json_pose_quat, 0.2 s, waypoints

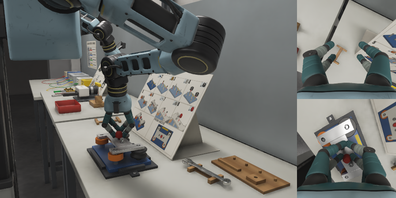R 254 53 86, 10 22 -97, 90 -43 -1, 0, tips 19 -6 130, 19 5 130, -19 16 130, -19 -15 130. L 397 429 224, 42 20 -88, 42 -91 0, 56, tips 19 36 131, 19 -36 131, -19 -36 131, -19 36 131. Base. Camera -11 -735 353, 42 89 -19, 90 -43 0
{"right": {"position": [0.254, 0.053, 0.086], "rotation": [0.068, -0.841, -0.527, -0.103], "gripper": 0.000, "thumb": [0.019, -0.006, 0.130], "index": [0.019, 0.005, 0.130], "middle": [-0.019, 0.016, 0.130], "ring": [-0.019, -0.015, 0.130]}, "left": {"position": [0.397, 0.429, 0.224], "rotation": [0.053, -0.947, -0.211, -0.236], "gripper": 0.056, "thumb": [0.019, 0.036, 0.131], "index": [0.019, -0.036, 0.131], "middle": [-0.019, -0.036, 0.131], "ring": [-0.019, 0.036, 0.131]}, "base": [0.000, 0.000, 0.000]}

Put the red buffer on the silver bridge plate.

{"right": {"position": [0.254, 0.053, 0.079], "thumb": [0.019, 0.005, 0.124], "index": [0.019, -0.014, 0.119], "middle": [-0.019, -0.005, 0.120], "ring": [-0.019, 0.005, 0.120]}}
